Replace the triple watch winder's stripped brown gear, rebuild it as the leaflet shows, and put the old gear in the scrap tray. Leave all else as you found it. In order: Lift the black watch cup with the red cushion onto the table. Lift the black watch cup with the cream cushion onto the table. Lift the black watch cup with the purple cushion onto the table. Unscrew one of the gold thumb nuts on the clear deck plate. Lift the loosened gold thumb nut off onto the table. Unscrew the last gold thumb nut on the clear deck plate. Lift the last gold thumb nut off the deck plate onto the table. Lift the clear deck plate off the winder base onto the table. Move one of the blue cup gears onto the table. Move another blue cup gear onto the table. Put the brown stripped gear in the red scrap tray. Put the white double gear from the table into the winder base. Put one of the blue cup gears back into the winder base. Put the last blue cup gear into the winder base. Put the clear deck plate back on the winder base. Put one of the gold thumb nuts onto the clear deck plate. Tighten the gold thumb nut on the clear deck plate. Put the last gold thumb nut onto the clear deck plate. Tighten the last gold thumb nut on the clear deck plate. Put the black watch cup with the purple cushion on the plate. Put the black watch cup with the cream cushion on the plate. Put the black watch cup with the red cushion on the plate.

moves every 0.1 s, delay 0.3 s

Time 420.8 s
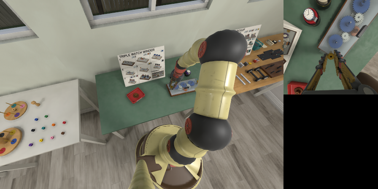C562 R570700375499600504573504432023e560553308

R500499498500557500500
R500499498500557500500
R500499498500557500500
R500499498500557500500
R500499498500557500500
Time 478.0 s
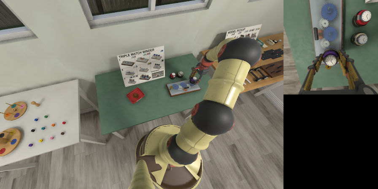C563 R623698388499600496475504597057e584564315

hold
hold
hold
hold
hold
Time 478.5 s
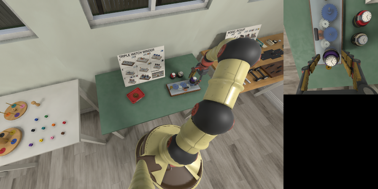C562 R623698389499600496475504597080e584565316

hold
R499495498
R499491498
R499484498500501500500
R499478499
R499471500
R498468502
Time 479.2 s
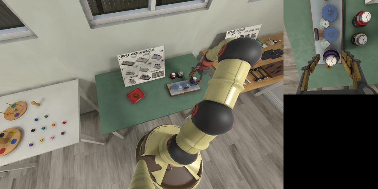C562 R623696388499600496475504597080e584564316

R491474510
R484484518
R477494526
R476497531
R475497533
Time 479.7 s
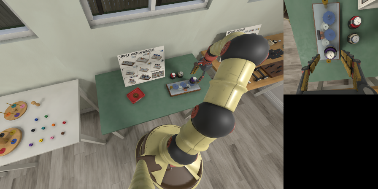C562 R622684391499600496476503597080e581559313

R476497532
R478500530
R481505527
R484514519
R488521512
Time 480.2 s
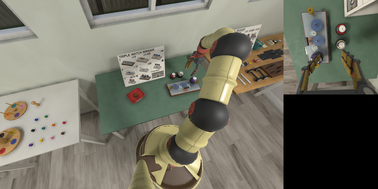C562 R611683405499600495476505597080e577564321

R492523506
R494521504
R495517502
R496513502
R497508500
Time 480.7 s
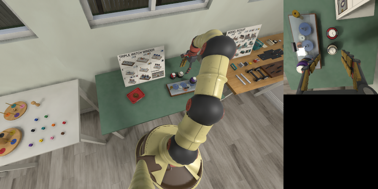C562 R604691415499600495476505597080e575571328

R498505499
R498501499
hold
R499498499
hold
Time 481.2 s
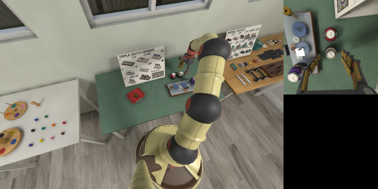C562 R603698416499600496476504597080e575575331

hold
R500500499
R500503500
R500508499
R500512499
R499515498
R499517498
